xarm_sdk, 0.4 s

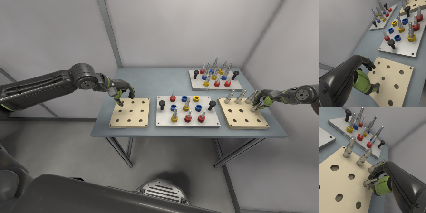R 583 -425 68, 1 0 -100, 99 12 1, 9, tips 15 35 124, 24 59 125, 6 60 125, -10 40 64, -21 39 58. L 448 244 127, 1 -1 -100, -90 43 -1, 46, tips 15 -16 124, 23 -78 126, 7 -77 125, -10 -41 66, -21 -39 59. Base. Camera 98 14 550, 62 12 -77, 18 -98 0
right.set_servo_cartesian([582.9, -425.3, 67.9, 179.6, -0.1, 96.8])
right.set_gripper_position(81)
right.move_thumb(15.2, 34.9, 124.2)
right.move_index(23.9, 58.7, 125.2)
right.move_middle(6.5, 59.5, 125.0)
right.move_ring(-9.7, 40.4, 63.8)
right.move_little(-21.3, 39.4, 57.6)
left.set_servo_cartesian([447.9, 244.1, 126.9, -179.5, -0.3, -115.4])
left.set_gripper_position(408)
left.move_thumb(15.0, -16.4, 124.3)
left.move_index(23.4, -77.5, 125.5)
left.move_middle(6.9, -77.4, 125.4)
left.move_ring(-10.1, -40.5, 65.9)
left.move_little(-21.0, -39.1, 59.2)
base.move(0.0, 0.0, 0.0)

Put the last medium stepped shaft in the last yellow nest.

right.set_servo_cartesian([582.9, -426.0, 75.4, 179.6, -0.1, 96.7])
right.set_gripper_position(0)
right.move_thumb(16.2, 45.9, 121.2)
right.move_index(22.9, 52.7, 123.2)
right.move_middle(5.5, 54.5, 123.0)
right.move_ring(-9.7, 40.4, 59.4)
right.move_little(-20.9, 39.3, 54.7)
left.set_servo_cartesian([447.8, 244.1, 127.0, -179.5, -0.3, -115.4])
left.set_gripper_position(409)
left.move_thumb(14.7, -15.7, 124.8)
left.move_index(23.4, -78.2, 125.5)
left.move_middle(6.8, -78.1, 125.2)
left.move_ring(-10.2, -40.6, 66.1)
left.move_little(-21.1, -39.2, 58.9)
base.move(0.1, 0.0, 0.0)
